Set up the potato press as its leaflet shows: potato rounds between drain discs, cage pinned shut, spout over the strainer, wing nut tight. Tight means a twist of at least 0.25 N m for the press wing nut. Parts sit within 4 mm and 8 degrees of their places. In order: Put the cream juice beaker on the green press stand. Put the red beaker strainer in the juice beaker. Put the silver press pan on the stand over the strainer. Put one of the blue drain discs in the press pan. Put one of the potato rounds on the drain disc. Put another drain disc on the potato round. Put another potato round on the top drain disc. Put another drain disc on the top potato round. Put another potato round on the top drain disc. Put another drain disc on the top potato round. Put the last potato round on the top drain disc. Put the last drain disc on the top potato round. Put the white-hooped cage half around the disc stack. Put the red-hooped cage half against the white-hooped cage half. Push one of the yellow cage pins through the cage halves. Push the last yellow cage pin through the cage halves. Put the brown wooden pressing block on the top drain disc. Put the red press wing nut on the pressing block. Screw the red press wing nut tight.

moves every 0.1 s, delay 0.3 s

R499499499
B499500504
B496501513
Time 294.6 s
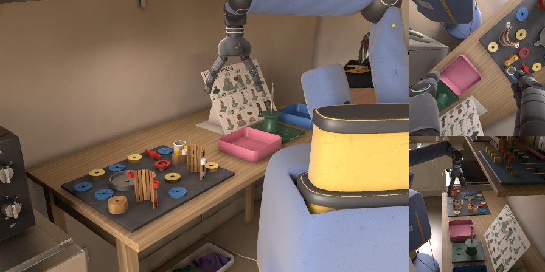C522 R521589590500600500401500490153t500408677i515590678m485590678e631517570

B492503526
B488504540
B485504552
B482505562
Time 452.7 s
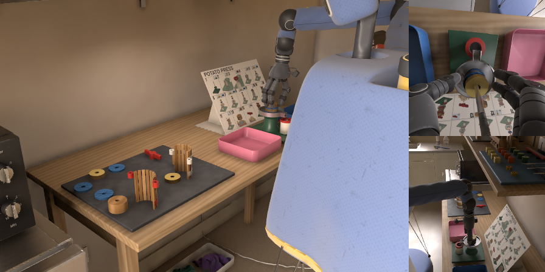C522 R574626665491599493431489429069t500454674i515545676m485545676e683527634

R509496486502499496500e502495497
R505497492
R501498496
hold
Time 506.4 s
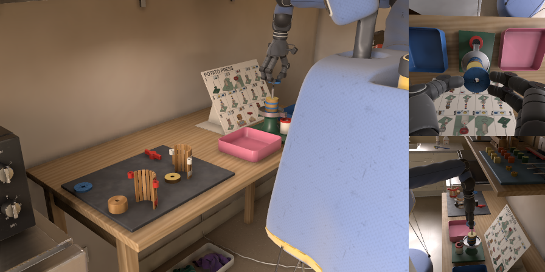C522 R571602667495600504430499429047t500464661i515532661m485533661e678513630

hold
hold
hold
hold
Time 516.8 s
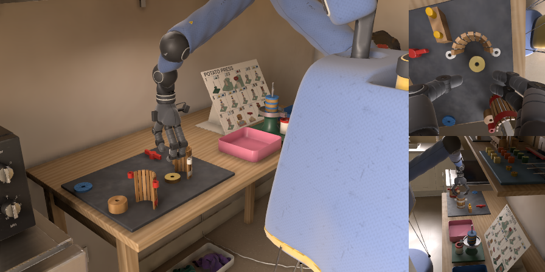C522 R466633546500600500555500417058t500460666i515540667m485539668e546497603

R502513500
R503515500
R502517500
R501517500501500500500e492510501
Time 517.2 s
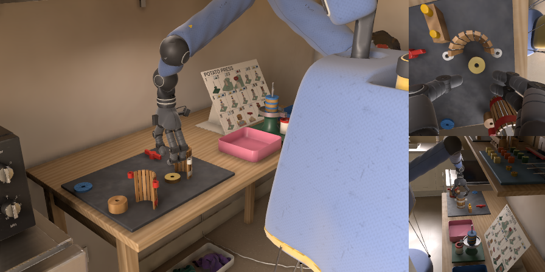C522 R466637546500600500555500417058t500460666i515540667m485539668e545499604

R501518500e492510500
R502518500e494511503
R502518500
R502516501
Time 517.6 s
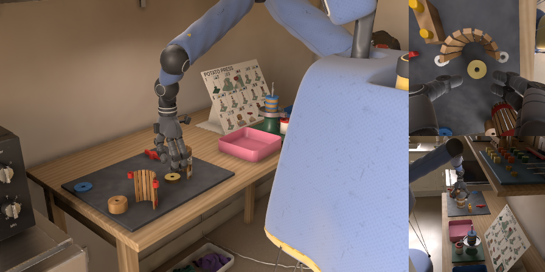C522 R467645547500600500555500417058t500460666i515540667m485539668e543503605

R501513500
R501511500
R501508499
R501506499
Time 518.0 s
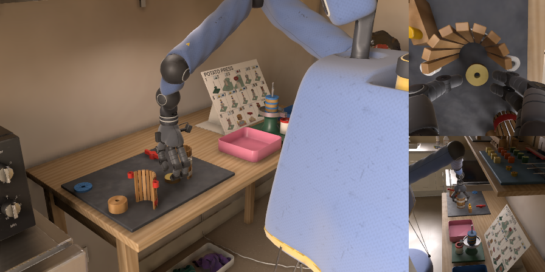C522 R468652548500600500555500417058t500460666i515540667m485539668e540508606

hold
hold
hold
R500500499t500504494i500495492m500496492
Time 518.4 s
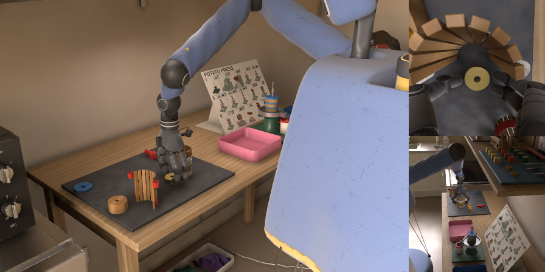C522 R468656548500600500555500417058t500460666i515540667m485539668e539510607

R500501499t500505492
Ri500495494m500496493
Ri500495499m500495498
Ri500495500m500495500
Rt500501500i500495500m500495500
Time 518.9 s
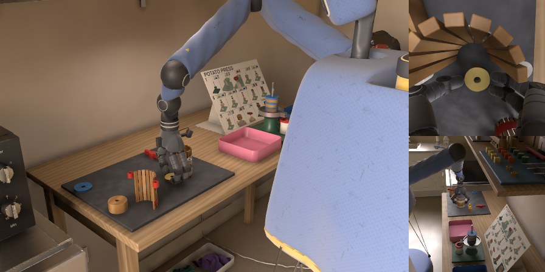C522 R468656548500600500555500417049t500464660i515535661m485535661e539511607

Rt500502501i500495500m500495500
Rt500498503i500500499m500495500
Rt500500501i500499499m500499500
Rt500502500i500498499m500498499
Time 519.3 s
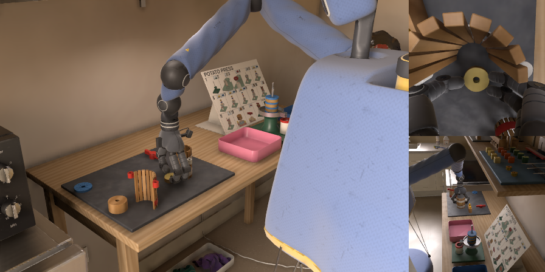C522 R468656548500600500555500417044t500464658i515531660m485530660e539511607

Rt500505498i500496499m500498498
Rt500506498m500497498
Ri500495499
hold
hold
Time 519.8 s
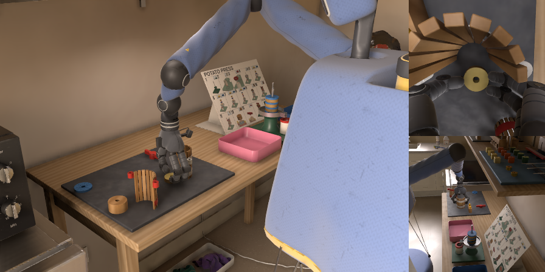C522 R468656548500600501555500417043t500464659i515530660m485529660e539511607

R499498498
R499495498
R499492498
R499489497
R498487496
R498486496e502491496
R498486497
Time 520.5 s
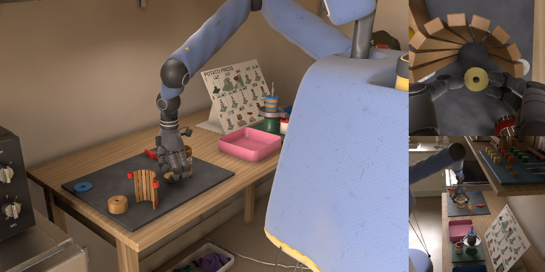C522 R468654548500600500555500417043t500465659i515530660m485529660e539510607

R498487497
R498489498
R499491498
hold
